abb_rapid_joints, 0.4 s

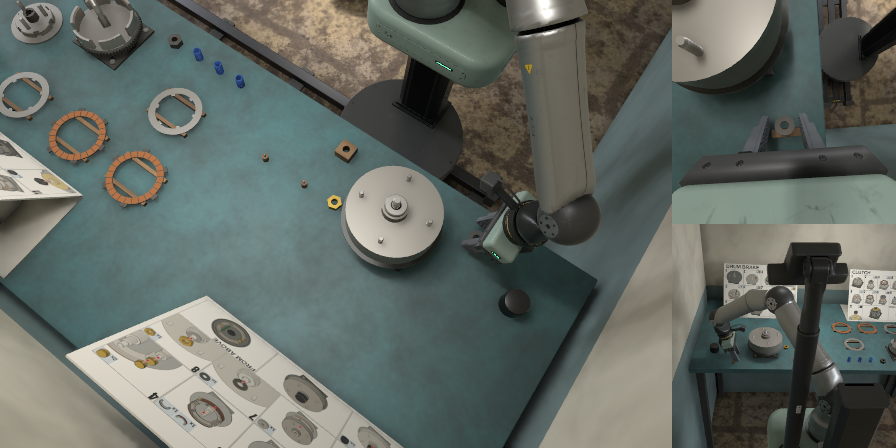R joints -39 44 12 86 -23 68 -28, 443 356 26, 0 -35 -94, -100 1 0, 42. Torso joints 485. Camera 811 318 863, -27 -19 -94, -58 81 0
MoveAbsJ [-39.1,44.2,12.0,85.7,-23.0,68.5,-28.5], vmax, fine, tool0;
g_MoveTo 41.7;
Set_torso [484.9];

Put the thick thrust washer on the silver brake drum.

MoveAbsJ [-39.1,44.5,11.9,86.0,-23.1,67.5,-28.2], vmax, fine, tool0;
